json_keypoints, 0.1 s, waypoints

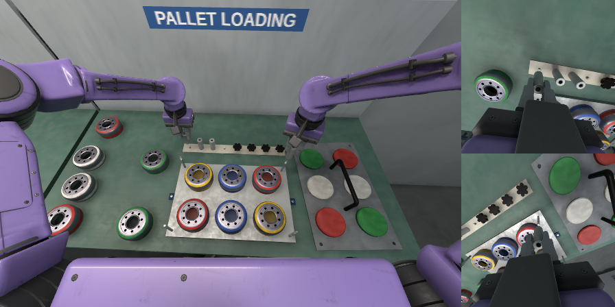R 445 -200 175, 0 0 -100, -38 -92 0, 20. L 559 179 98, 0 0 -100, -4 -100 0, 20. Base. Head 0 57. Camera 120 0 648, 54 0 -84, 0 -100 0
{"right": {"points": [445.3, -199.9, 294.9, 452.9, -181.6, 174.9, 437.7, -218.1, 174.9]}, "left": {"points": [558.5, 178.9, 217.7, 557.9, 159.4, 97.7, 559.7, 198.8, 97.8]}, "base": [0.0, 0.0, 0.000], "head": [0.001, 0.999]}

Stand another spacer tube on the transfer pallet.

{"right": {"points": [445.8, -199.6, 294.8, 451.0, -186.5, 174.7, 440.1, -213.3, 174.8]}, "left": {"points": [560.6, 179.4, 231.2, 560.1, 165.1, 111.2, 561.4, 193.9, 111.2]}, "base": [-0.1, 0.0, 0.000], "head": [0.003, 0.990]}
